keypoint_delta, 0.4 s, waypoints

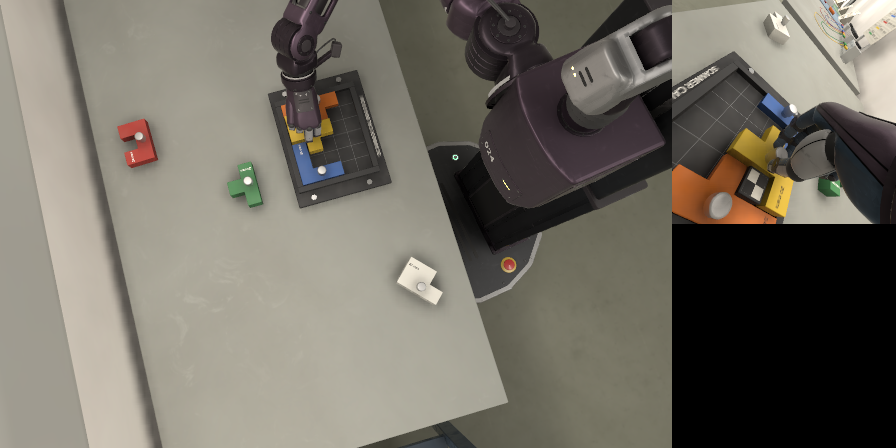R -54 1069 380, -7 100 0, 20 2 -98, 10, tips 13 30 105, 19 53 105, 3 51 103, -7 27 57, -16 28 52. Base. Camera 1130, 0 99 16, 100 0 0

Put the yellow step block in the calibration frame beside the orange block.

R499505501501500490497500509t502518494i499491497m500493497r500499501l501500500
